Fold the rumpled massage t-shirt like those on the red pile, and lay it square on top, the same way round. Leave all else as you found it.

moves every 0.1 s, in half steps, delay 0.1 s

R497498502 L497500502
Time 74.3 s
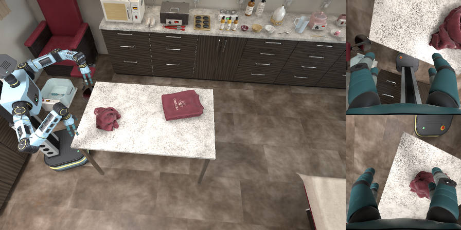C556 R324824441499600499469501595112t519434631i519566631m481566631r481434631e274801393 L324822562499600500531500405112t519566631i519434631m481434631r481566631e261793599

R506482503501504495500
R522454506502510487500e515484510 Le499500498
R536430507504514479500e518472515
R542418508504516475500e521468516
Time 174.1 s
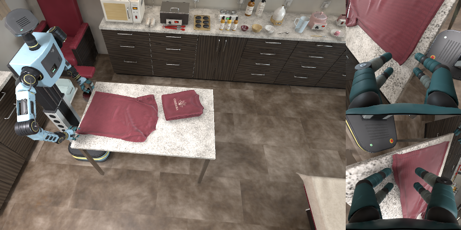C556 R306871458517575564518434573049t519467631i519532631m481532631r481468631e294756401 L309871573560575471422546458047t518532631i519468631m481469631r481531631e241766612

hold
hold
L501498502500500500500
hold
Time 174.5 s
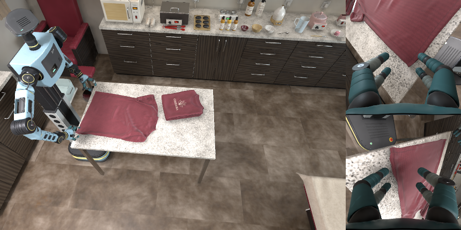C556 R309866455517575564518434573057t519463631i519537631m481537631r481463631e293751399 L314866575560574471424542451057t518537631i519464631m481464631r481536631e240764613

hold
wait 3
L503502501
hold
hold
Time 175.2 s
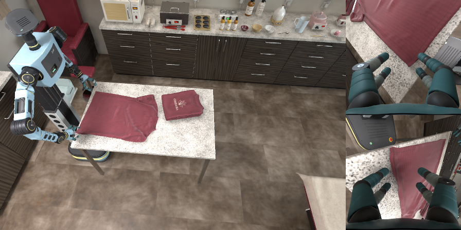C556 R309866455517575564518434573058t519463631i519537631m481537631r481463631e293751399 L314866575560575471424542451058t518537631i519463631m481464631r481537631e240764613

hold
R526506497492496493500t500498500i500502500m500502500r500498500 L533500474488496500500t500502500i500498500m500498500r500502500
R551510491485494486500t500497500i500503500m500503500r500497500 L564498447477494500500t500503500i500496500m500496500r500504500
R570514489479492480500t500497500i500503500m500503500r500497500e519506505 L590492427469492502500
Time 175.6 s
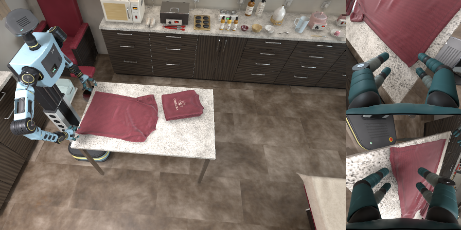C556 R311866455518576563516435574059t519462631i519537631m481537631r481463631e294751399 L317866573560574469424540449059t518538631i519463631m481463631r481537631e243768613

R575512489477490481500t500497500i500504500m500504500r500496500 L596488423467494503500t500503500i500496500m500496500r500504500
R577510490476490482500 L599484424470496504500
R576506491476492482500t500497500i500504500m500504500r500496500 L599480427470496504500t500503500i500497500m500497500r500503500
R571502491477492484500 L595474429471498505500
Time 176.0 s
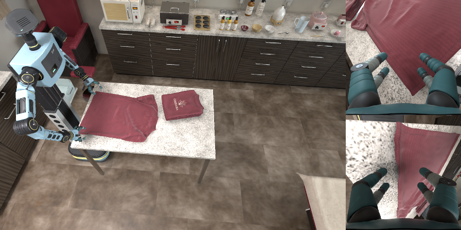C556 R323869453523581554504444583066t519459631i519541631m481541631r481459631e297752400 L333864560560568459426529440066t518541631i519459631m481459631r481541631e251778612

R568498490477492484500t500496500i500503500m500503500r500497500 L592468431472498504500t500503500i500497500m500496500r500503500
R568494490478492485500 L588464433475500505500
R568492490479492487500t500497500i500503500m500503500r500497500 L586462434476500507500t500503500i500496500m500496500r500504500
R567492489477492488500t500498500m500503500 L583458436479502508500e549546460
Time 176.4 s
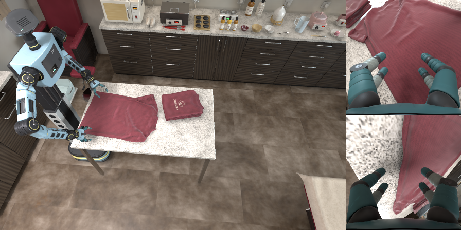C556 R335869451528585544496455589072t519455631i519544631m481544631r481456631e297753400 L348859548559563449426517435071t518544631i519456631m481456631r481544631e260787608

R566490490478492490500t500497500i500504500m500504500r500496500e502508503 L582456438481502507500t500504500i500496500m500497500r500504500
R563488489478490490500e502508503 L577454441483502507500
R559484491479490491500t500497500i500504500m500504500r500496500e506504503 L573454446485500506500t500503500i500497500m500497500r500503500
R556482493480490493500e514502504 L570454453486500508500
